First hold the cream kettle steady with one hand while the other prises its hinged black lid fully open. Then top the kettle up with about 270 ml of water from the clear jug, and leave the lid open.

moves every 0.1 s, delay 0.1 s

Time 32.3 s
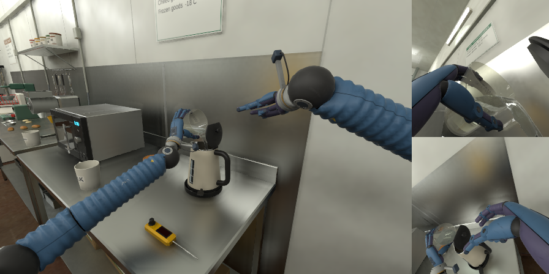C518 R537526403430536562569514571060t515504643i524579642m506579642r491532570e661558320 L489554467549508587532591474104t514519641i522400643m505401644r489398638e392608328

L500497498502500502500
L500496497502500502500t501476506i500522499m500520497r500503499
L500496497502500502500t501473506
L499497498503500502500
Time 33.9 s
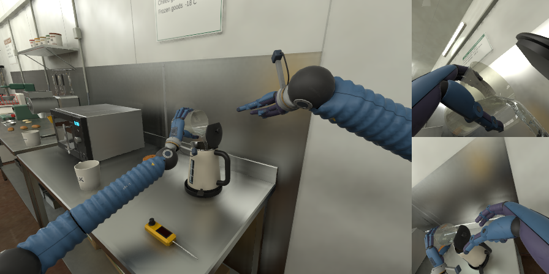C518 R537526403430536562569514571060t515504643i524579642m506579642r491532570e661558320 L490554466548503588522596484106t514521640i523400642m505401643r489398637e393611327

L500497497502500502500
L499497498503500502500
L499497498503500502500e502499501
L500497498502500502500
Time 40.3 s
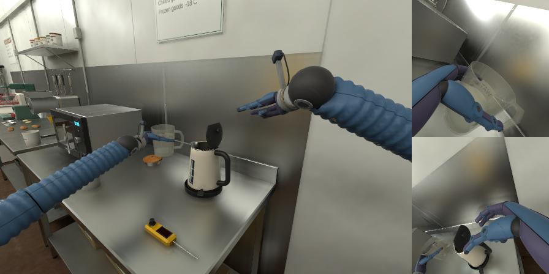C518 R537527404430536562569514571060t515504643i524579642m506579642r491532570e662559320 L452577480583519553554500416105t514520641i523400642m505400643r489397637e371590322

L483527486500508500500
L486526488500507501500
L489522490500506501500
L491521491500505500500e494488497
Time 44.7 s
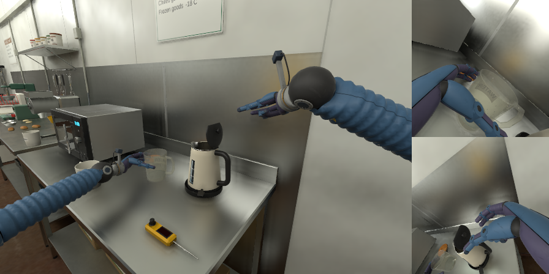C518 R538527404430536561569514571060t515504643i524579642m506579642r491532570e662559320 L433600468590519539540500408116t515536634i523380637m506380637r490380632e356596308

L472458486499500504500
L479454489497501508500
L489449493495501511500
L495451497494500513500e499452506
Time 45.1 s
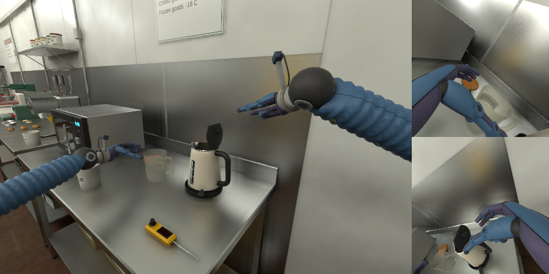C517 R538527404430536562569514571060t515504643i524579642m506579642r491532570e662559320 L424583464588529538539500408116t515536634i523380637m506380637r490380632e350582305

L500457499495500513500e504456509
R501498498 L501468499496500510500
L501481499497500506500
L500491498
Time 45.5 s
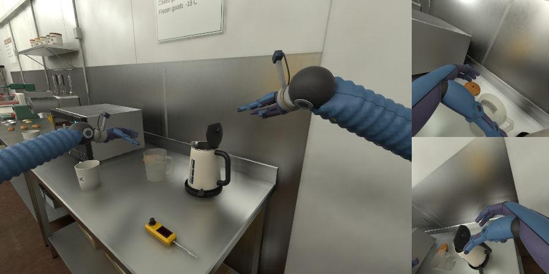C517 R538526404430536561569514571060t515504643i524579642m506579642r491532570e662559320 L423570463583543536540500408116t515536634i523380637m506380637r490380632e350567307

R498498499 L499496498
hold
hold
hold
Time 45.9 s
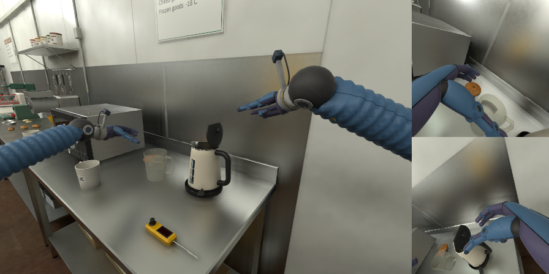C518 R538526404430536562569514571060t515504643i524579642m506579642r491532570e662559320 L423570463583544535540499408116t515536634i523380637m506380637r490380632e350567307

hold
L501499499
hold
hold
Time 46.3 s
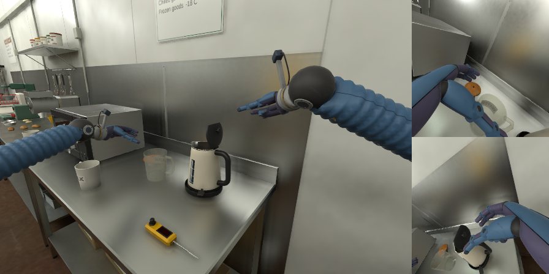C517 R538526404430536562569514571060t515504643i524579642m506579642r491532570e662559320 L423570463583544535540499408116t515536634i523380637m506380637r490380632e350567307

hold
R500498498
hold
hold
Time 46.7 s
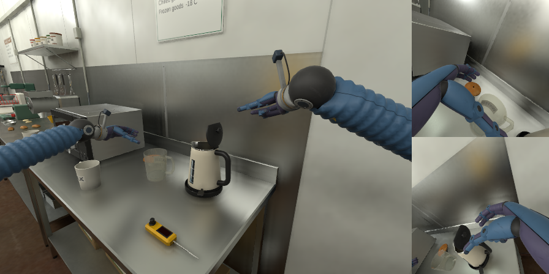C517 R538526404430536562569514571060t515504643i524579642m506579642r491532570e662559320 L423570463583544535540499408116t515536634i523380637m506380637r490380632e350567307

hold
hold
hold
hold
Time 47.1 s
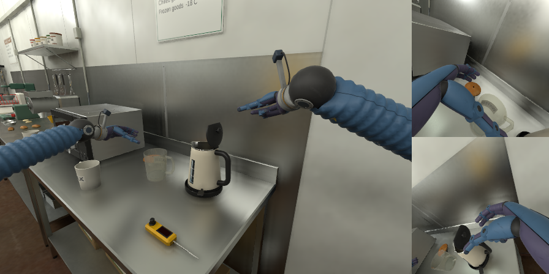C517 R538526404430536562569514571060t515504643i524579642m506579642r491532570e662559320 L423570463583544535540499408116t515536634i523380637m506380637r490380632e350567307

hold
hold
hold
hold
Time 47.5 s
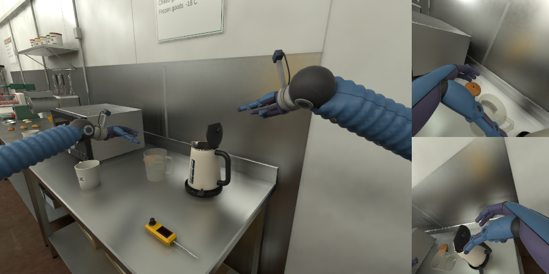C517 R538526404430536562569514571060t515504643i524579642m506579642r491532570e662559320 L423570463583544535540499408116t515536634i523380637m506380637r490380632e350567307

hold
hold
hold
hold
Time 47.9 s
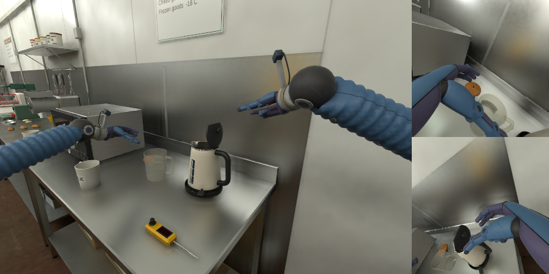C517 R538526404430536562569514571060t515504643i524579642m506579642r491532570e662559320 L423570463583544535540499408116t515536634i523380637m506380637r490380632e350567307

done
